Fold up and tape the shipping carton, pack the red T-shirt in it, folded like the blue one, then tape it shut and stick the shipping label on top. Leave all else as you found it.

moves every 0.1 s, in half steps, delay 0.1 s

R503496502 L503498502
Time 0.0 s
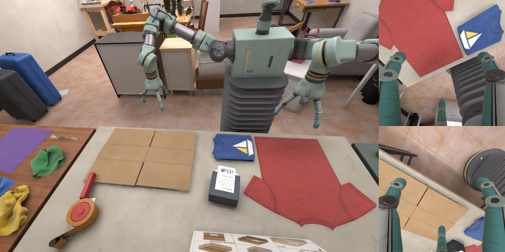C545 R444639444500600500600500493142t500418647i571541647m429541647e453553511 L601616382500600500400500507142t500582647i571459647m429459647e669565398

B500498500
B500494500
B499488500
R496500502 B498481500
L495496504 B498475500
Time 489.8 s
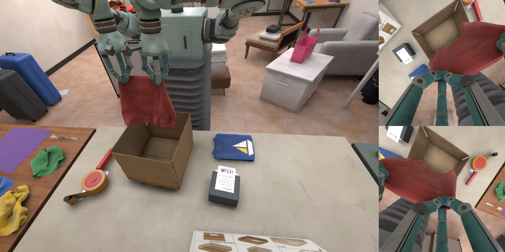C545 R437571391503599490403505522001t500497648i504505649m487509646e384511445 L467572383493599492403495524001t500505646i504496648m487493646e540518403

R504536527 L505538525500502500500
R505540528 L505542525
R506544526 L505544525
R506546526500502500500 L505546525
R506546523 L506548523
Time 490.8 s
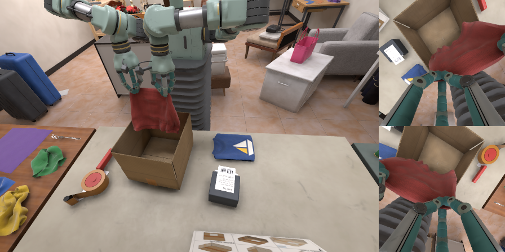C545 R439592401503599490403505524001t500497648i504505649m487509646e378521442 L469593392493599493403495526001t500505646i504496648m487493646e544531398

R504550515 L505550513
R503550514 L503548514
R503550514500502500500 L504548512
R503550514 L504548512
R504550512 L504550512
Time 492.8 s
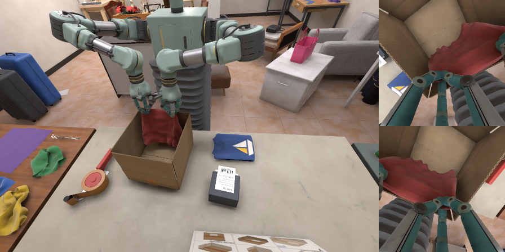C545 R441623406503599490403505525001t500497648i504505649m487509646e378537433 L471623397493599493403495526001t500505646i504496648m487493646e543549392

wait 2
L501498503498500499500
hold
R501498503
R501502503 L501500503
R501504503 L501504503
R501508503 L501508503
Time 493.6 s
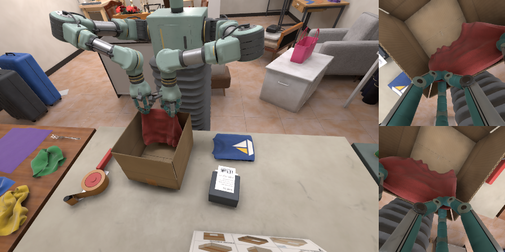C545 R441623406503599490403505525001t500497648i504505649m487509646e378537433 L471623397493599492403495526001t500505646i504496648m487493646e543548392

R502510501 L500510500
R500512500 L500512500
R500512500 L502512501
R500512500 L501512503
R500512500 L499512502
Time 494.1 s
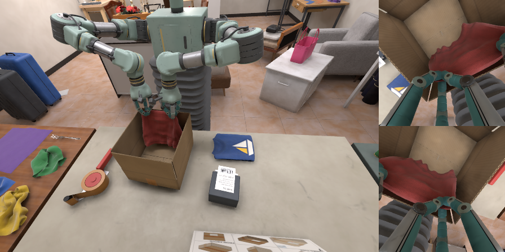C545 R440626405503599490403505525001t500497648i504505649m487509646e378539433 L471626396493599493403495526001t500505646i504496648m487493646e542550392

R500512500 L500512500
R500510500 L500512500
R500510500 L500510500
R500512500 L500510500
R500512500 L500510500
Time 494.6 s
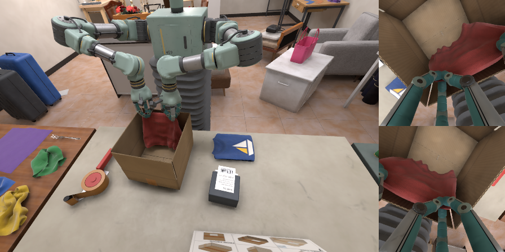C545 R440629405503599490403505525001t500497648i504505649m487509646e378541432 L471629396493599492403495526001t500505646i504496648m487493646e542552392

R500512500 L501512498
R499510497 L499512497
R498510496 L499510497
R499510494 L498510496499500502500
R501510496497500501500 L498510496
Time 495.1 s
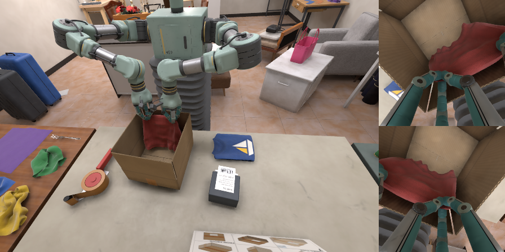C545 R440632404503599490403505525001t500497648i504505649m487509646e378543431 L470632395493599493403495526001t500505646i504496648m487493646e542554391

R501510496 L499510494497500501500
R499508494 L500508493
R498508492 L500506493
R500506490 L498506492
R500506490 L498506492
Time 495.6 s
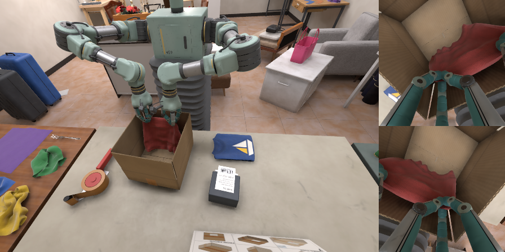C545 R440634402502599489403505525001t500497648i505505649m487509646e379545430 L470634393493599491404495526001t500505646i504496648m487493646e541556391

R498506492 L498506492
R498506492497500501500 L498504492
R498506492 L498504492497500501500
R498504492 L500504490
R497504491 L500504490
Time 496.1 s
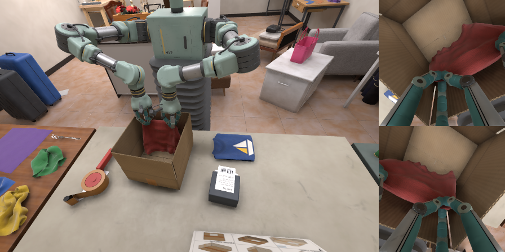C545 R439636399502599488403505525001t500497648i505505649m487509646e379546430 L469636391493599491403495526001t500505646i504496648m487493646e541557391

R497504491 L498504489
R498506489 L498506489
R498506489 L497506491
R500504490497500501500 L498506492499500502500
R498504492 L498504492
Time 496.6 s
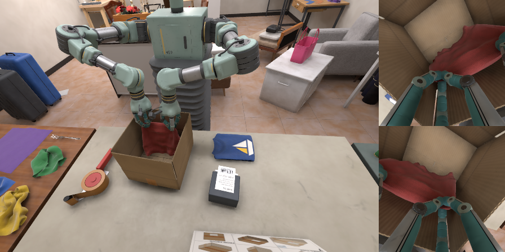C545 R439638397502599488403505525001t500497648i505505649m487509646e380548429 L469637388493599490403495526001t500505646i504496648m487493646e541558391

R498504492 L500504490497500501500
R498506492 L500504490
R498506492 L500506490
R498506492 L498506492
R497506491 L498506492
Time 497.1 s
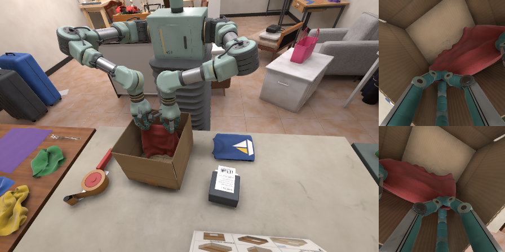C545 R438640394502599487403505525001t500497648i505505649m487509646e380549428 L469639385492599489404495526001t500505646i504496648m487493646e540559391

R498506492497500501500 L498506492
R498506492 L498506492497500501500
R498506492 L498506492
R498506492 L497508493
R498506492 L497508493
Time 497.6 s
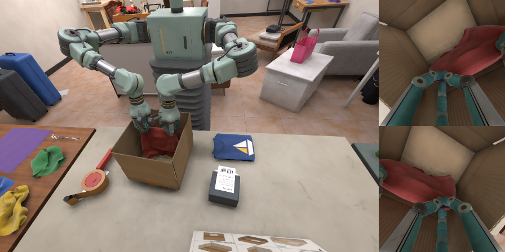C545 R438641392502599486403505525001t500497648i505505649m487509646e381551428 L468641383492599488404495526001t500505646i504496648m487493646e540561391

R498506492497500501500 L498508492
R497508493 L498506492497500501500
R499508494 L498506492
R500508493 L498506492
R498506492497500501500 L498508492
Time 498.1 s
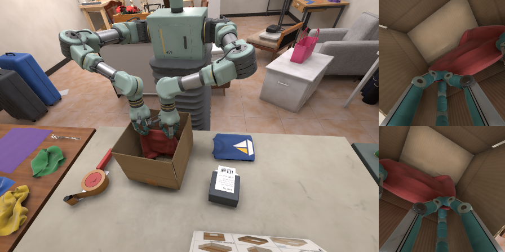C545 R437644390502599485403505525001t500497648i505505649m487509646e381552427 L468643381492599487404496526001t500505646i504496648m487493646e539562391

R498506492 L498508492499500502500
R498506492 L500508493
R500508493 L500508493497500501500
R500508493 L500508493
R500508493497500501500 L499508494
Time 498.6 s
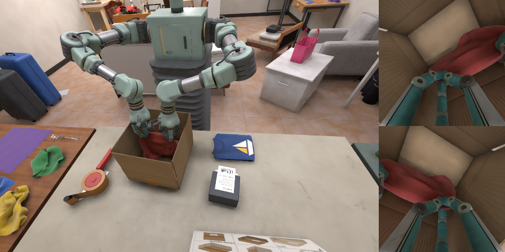C545 R437646387502599484403506525001t500497648i505505649m487509646e382554427 L467645378491599486404495526001t500505646i504496648m487493646e538564391

R498508492 L499508494
R498508492 L500508493497500501500
R497508493 L498508492
R499508494 L498506492
R500508493497500501500 L498506492
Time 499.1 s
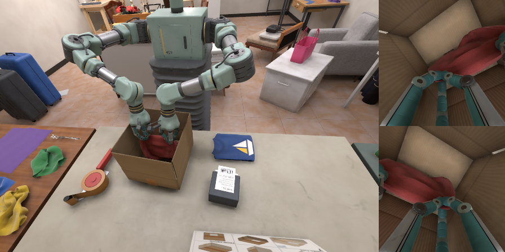C545 R437648385501599483403506525001t500497648i505505649m487509646e382555426 L467647377492599485404496526001t500505646i504496648m487493646e538565391

R500508493 L498508492
R498508492 L499508494499500502500
R497508493 L499508494497500501500
R497508493499500502500 L499508494
R499508494 L498508492
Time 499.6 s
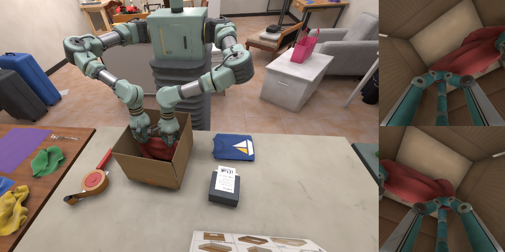C545 R436650383501598482403506525001t500497648i505505649m487509646e383558426 L466650374491598484404495526001t500505646i504496648m487493646e537567391

R498508492497500501500 L498508492
R498508492 L498508492499500502500
R497508493497500501500 L499508494
R499508494 L499506494497500501500
R499508494 L500506493
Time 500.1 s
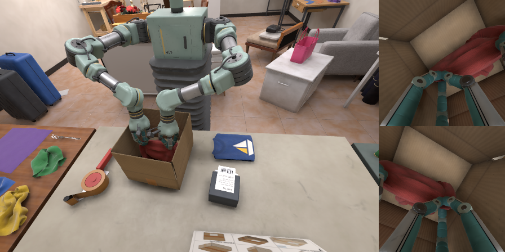C545 R436652381501598481403506525001t500497648i505505649m487509646e384559425 L466652372491598484404495526001t500505646i504496648m487493646e537568391

R499508494 L498508492
R497508493497500501500 L498508492
R497508493 L499508494499500502500
R497508493 L499508494
R499508494 L499508494497500501500
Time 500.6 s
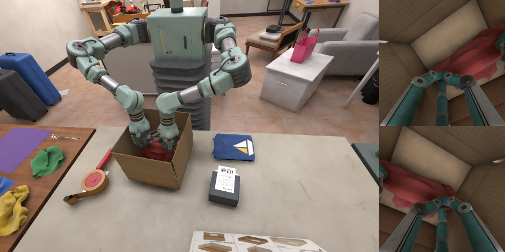C545 R435655379500598480403505524001t500497648i505505649m487509646e384561425 L466654370491598483404496526001t500505646i504496648m487493646e536570391

R500508493 L498508492
R500508493 L497508493497500501500
R497510493497500501500 L497508493
R497510493 L499508494
R499510494 L499510494
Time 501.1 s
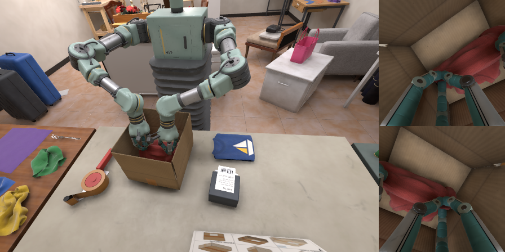C545 R435657377500598479403505524001t500497648i505505649m487509646e385563424 L465656368490598481404495526001t500505646i504496648m487493646e535572391

R499508494 L499510494
R499508494 L499510494497500501500
R497508493497500501500 L499508494
R499508494 L499508494
R499508494 L499508494
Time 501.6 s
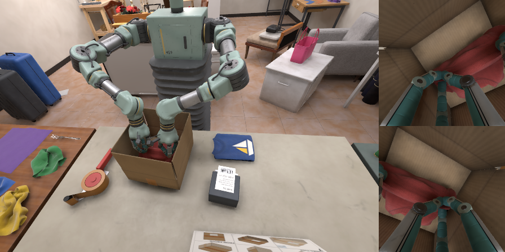C545 R434660375500598478403505524001t500497648i505505649m487509646e386565424 L465659366490598481404496526001t500505646i504496648m487493646e534574391

R499508494 L499508494
R499508494 L499508494
R499508494 L499508494497500501500
R499508494497500501500 L499510494
R499508494 L499510494
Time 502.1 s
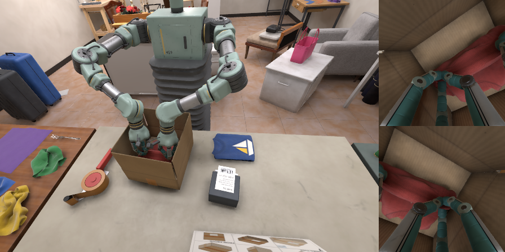C545 R434662373500597478403506524001t500497648i505505649m487509646e387568423 L464662364490597480404496526001t500505646i504496648m487493646e533576391

R498510496 L499508494
R498510496 L499508494
R498510496 L499508494
R499508494 L499508494
R499508494 L499508494497500501500
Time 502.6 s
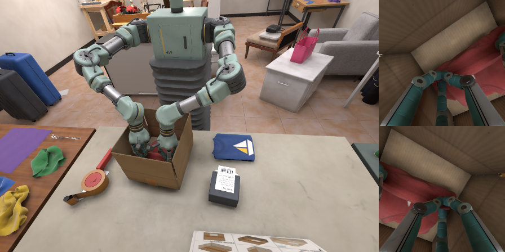C545 R433665371500597477403506524001t500497648i505505649m487509646e388570423 L464664363490597479404496526001t500505646i504496648m487493646e532578391

R499508494497500501500 L499508494
R499510494 L499510494
R499510494 L499510494
R499510494 L499510494
R499508494 L499508494
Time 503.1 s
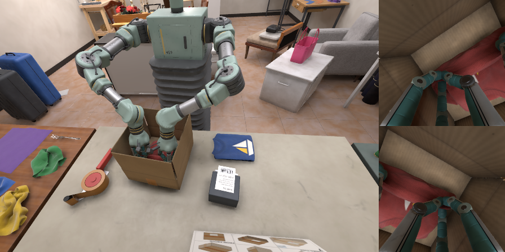C545 R433667369500597476403506524001t500497648i505505649m487509646e389572423 L463667361490597478404496526001t500505646i504496648m487493646e531580392

R501508496 L499508494
R499508494 L501508496
R499510494 L499510497
R499510494 L499510497
R499510494 L499510494
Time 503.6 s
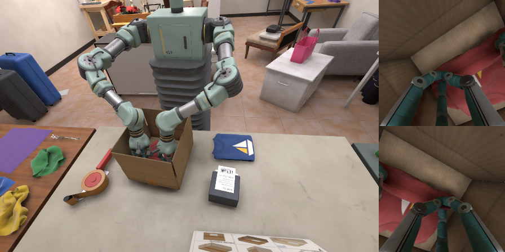C545 R433670368500597476403506524001t500497648i505505649m487509646e390574423 L463669359490597478404496527001t500505646i504496648m487493646e530582392

R499508494497500501500 L499508494499500502500
R499508494 L499508494
R499508494 L499510494497500501500
R499510497 L498510496
R499508497 L499508497
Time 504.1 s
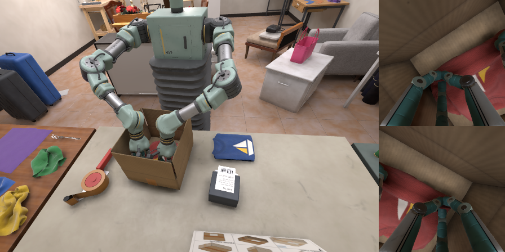C545 R432673366499597475403506524001t500497648i505505649m487509646e391576422 L463672357489597477404495527001t500505646i504496648m487493646e529584393

R499506497 L501506498
hold
R502500501 L500500500
hold
hold
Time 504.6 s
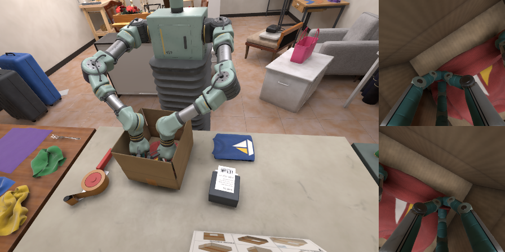C545 R432674365499597475403506524001t500497648i505505649m487509646e392578422 L463673357489597477404496527001t500505646i504496648m487493646e528585393

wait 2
R501498503
R499498502
R500498500497500501500 L500498500497500501500
R499498497493500503500 L499498494494500501500
R499500494491500503500 L498500492492500502500
R498500492491500503500 L497500491491500503500
R497500491491500503500 L498502492491500503500
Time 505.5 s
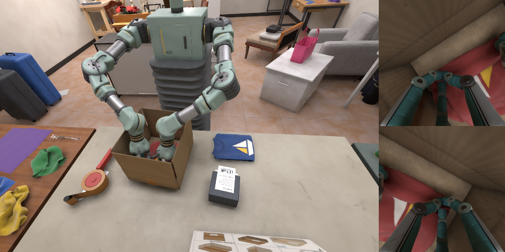C545 R432674364498596472403505524001t500497648i505505649m487509646e392578422 L462674355489596475404496527001t500505646i504496648m487493646e528585393

R497500491491500503500 L500502490491500503500
R496500492491500503500 L500502490491500503500
R498500492489500502500 L498500489491500503500
R498500492489502502500 L498500492492500502500
R497498493 L497500493492500502500
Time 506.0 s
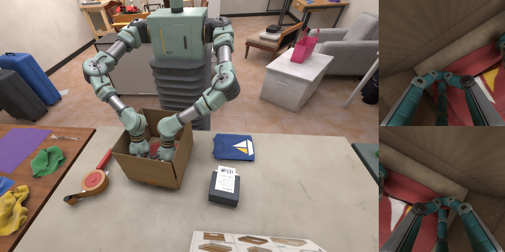C545 R431675361497594466403505523001t500497648i505505649m487509646e392579422 L462674353487594468404495527001t500505646i504496648m487493646e529586393

R498498496494500501500 L498500496
hold
hold
hold
hold
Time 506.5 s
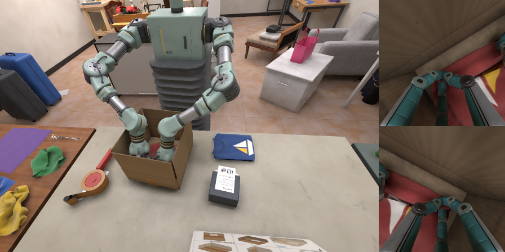C545 R431675360496592462403505523001t500497648i505505649m487509646e392579422 L461675351486593465404496527001t500505646i504496648m487493646e528587393

hold
hold
R499496504
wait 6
R501494503503500499500 L502494504
R501490503 L502490504503500499500
R502482504508500498500 L502482504508500498500
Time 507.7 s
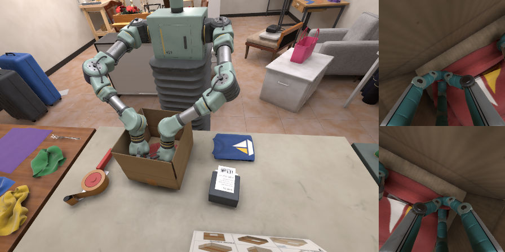C545 R431675360496593463403505524001t500497648i505505649m487509646e392579422 L461674351486593465404496527001t500505646i504496648m487493646e529587393

R501476506511500498500e510482492 L503474507512500496500
R501472506514500497500 L503470507515500496500
R503470507515500496500 L503468507515500496500
R503468507518500495500 L503466507515500496500
R503466507518500495500 L502466508517500497500
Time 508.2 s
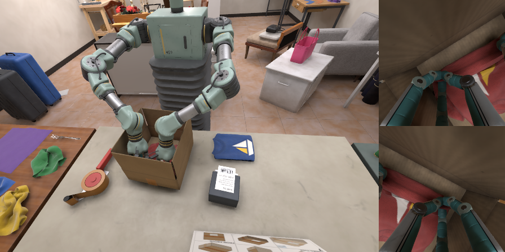C545 R431670361498596472403505524001t500497648i505505649m487509646e392574421 L462669352489596475404496527001t500505646i504496648m487493646e528582392

R503468507517500497500 L503466507517500497500
R504470508515500496500 L503470507515500496500
R503474507512500496500 L503476507512500496500
R503480507 L501482506
L502486504506500499500
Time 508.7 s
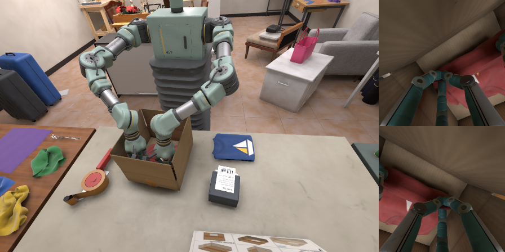C545 R432664362501598482403505524001t500497648i505505649m487509646e393571421 L462664353491598484404495526001t500505646i504496648m487493646e526579392

R499494504503502499500
R501496503
hold
L501498503
hold
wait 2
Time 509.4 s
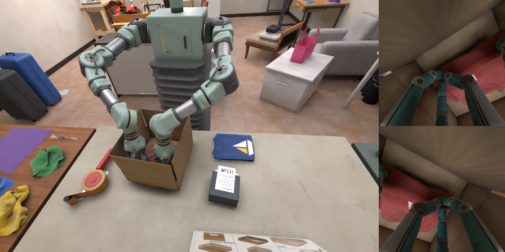C545 R432664362501599483403505525001t500497648i505505649m487509646e393571421 L462663353491599486404495526001t500505646i504496648m487493646e526578392

R501500503497500501500 L502500501497500501500
R499504502494500501500 L500504500492500502500
R497510498491500503500 L499510497489500502500
R496514495486500503500 L499514494486500503500
R496516495483500503500 L498516492483500503500
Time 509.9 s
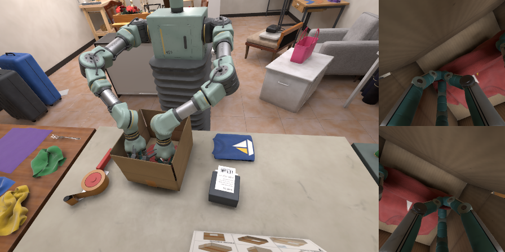C545 R431666361500598479403505525001t500497648i505505649m487509646e393572421 L462665352490598481404495526001t500505646i504496648m487493646e527579392

R496516495482500505500 L500516493482500505500
R496512495485500504500 L498512496485500504500
R499508497489498502500 L498510499488500504500
L498504499
R499500502497500501500
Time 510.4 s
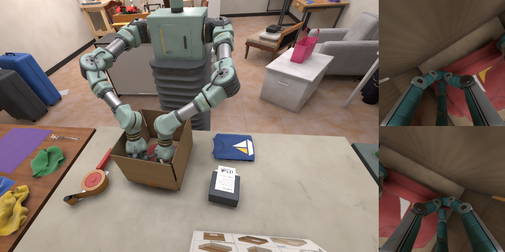C545 R431669360498595469403506524001t500497648i505505649m487509646e392573422 L461668351488595471404496527001t500505646i504496648m487493646e528582392

hold
R501498503
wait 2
R501500498496500502500t500526481i467479469m529482477 L501500498497500501500t500477484i470519471m528516478
R500502493493500503500t500508492i484488485m516489489 L499502494494500501500t500492493i486509487m516509490
R498502492491500503500t500488499i507501496m500499498 L497504493492500502500t500510499i508497497m500499499
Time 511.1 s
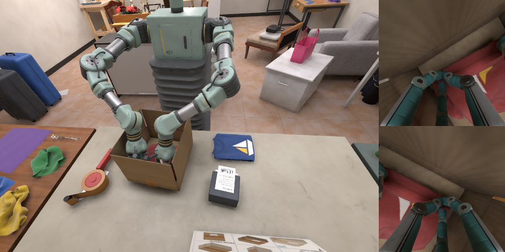C545 R431669359497595468403505524001t500497648i505505649m487509646e392574421 L461669350487595470404496527001t500505646i504497648m487493646e528582392

R498502489489500502500t500482499i515507498m494503500 L497502493492500502500t500515500i515492499m494496501
R498500492489500502500t500482500i516510499m494505501 L499502494491498503500t500517501i517490500m493494501
R499500494489500502500t500486500i513509501m494505502 L499500497491500503500t500513501i514491501m493495501
R501498496491500503500t500496500i505503501m498502501 L501500498491500503500t500504501i505497501m497498501
R501498498491500503500t500501500i500500501 L501498498492500502500i500500501
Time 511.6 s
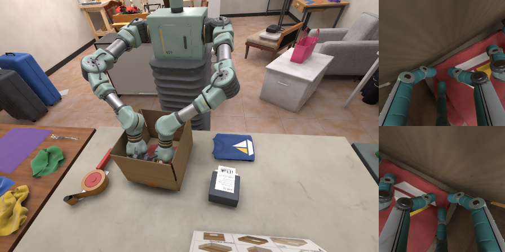C545 R430670356496592461403505524032t500475646i521512646m480512647e392575422 L461669348486592464404496527032t500524646i521488646m480488646e528583393

R503496499m500499500 L500496500t500498500m501501500
R501494503494500501500 L499494502494500501500
R498488503497500501500m500499500 L499488504497500501500
R498482503 L501482506
R501474506 L503474507
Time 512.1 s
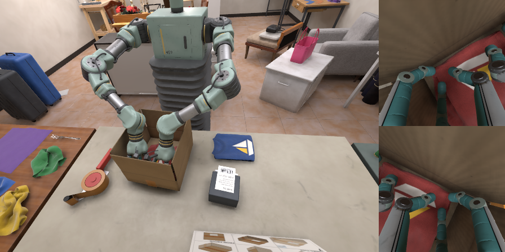C545 R430669356495590457403505523030t500477646i520512647m480511647e392575422 L460669347485591461404496527029t500523646i520489647m480489647e529583393

R502470508503500499500 L503470507
R502466508 L503466507503500499500
R502464508 L503464507
R503464509 L502462508503500499500
R502462511503500499500 L502460511503500499500
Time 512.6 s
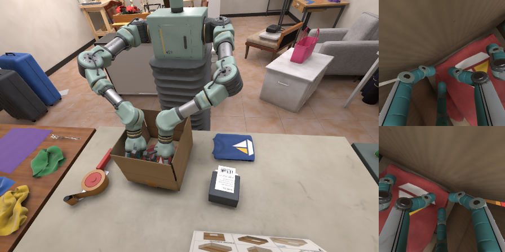C545 R430663357495591458403505523029t500477646i520511647m480511647e390569422 L461663348485591462404496527029t500523646i520489647m481489647e530578391

R504460512506500499500 L504458512506500499500
R504456515508500498500 L503456517507500497500
R505452521508500498500 L505452518507500497500
R506448523508500498500e495460504 L506450523508500498500
R506446526508500498500e494456505 L506446526508500498500
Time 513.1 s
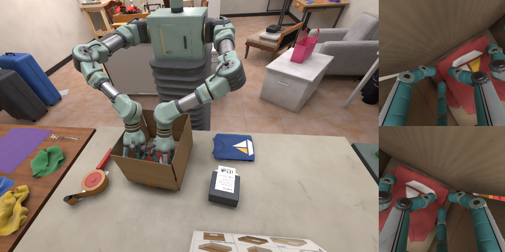C545 R431654360496592462403505523029t500477646i520511647m480511647e388562423 L461654351487593465404496527029t500523646i520489647m481489647e532571391

R507444529509500497500e498458503 L505444528509500497500
R507442529509500497500 L506442526509500497500
R508442527508500498500 L506444526509500497500
R506442526508500498500 L508444524508500498500
R506442523508500498500 L506442523508500498500
